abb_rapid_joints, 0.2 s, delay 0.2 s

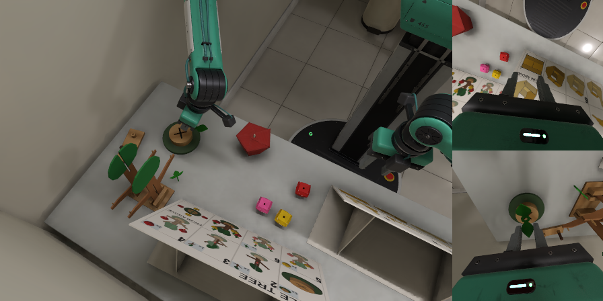R joints 46 69 -75 106 48 -79 122, 487 -481 118, 9 -34 -94, 97 23 1, 26. L joints 58 22 -82 122 -120 96 -67, 385 -2 222, 3 -9 -100, -30 95 -9, 42. Torso joints 787. Base. Camera 826 -124 888, -38 -25 -89, -56 83 1
T_ROB_R: MoveAbsJ [45.5,68.5,-75.2,106.1,47.7,-78.6,122.1], vmax, fine, tool0;
T_ROB_R: g_MoveTo 25.6;
T_ROB_L: MoveAbsJ [58.0,22.2,-82.4,122.3,-120.2,96.1,-67.4], vmax, fine, tool0;
T_ROB_L: g_MoveTo 42.1;
Set_torso [787.2];
Set_base [0.0,0.0,0.0];

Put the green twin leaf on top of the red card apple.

T_ROB_R: MoveAbsJ [44.1,63.3,-77.7,119.5,43.4,-89.8,138.8], vmax, fine, tool0;
T_ROB_R: g_MoveTo 22.6;
Set_base [0.0,-0.1,0.0];
